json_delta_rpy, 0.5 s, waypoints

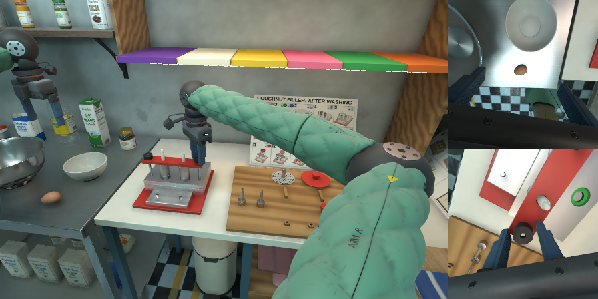R 805 6 146, -1 0 -100, 60 80 0, 39. L 674 459 270, 0 0 -100, 0 -100 0, 110. Base. Camera 202 -290 551, 83 28 -49, 32 -95 1

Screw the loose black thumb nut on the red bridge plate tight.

{"right": {"position": {"x": 0.0, "y": -0.6, "z": 0.6}, "rotation": {"roll": -0.2, "pitch": -0.2, "yaw": 43.2}, "grip": 0.19}, "left": {"position": {"x": 0.3, "y": -0.5, "z": 0.0}, "rotation": {"roll": 0.1, "pitch": 0.0, "yaw": 0.0}}, "base": {"forward": 0.2, "left": -0.4, "turn_left": 0.0}}
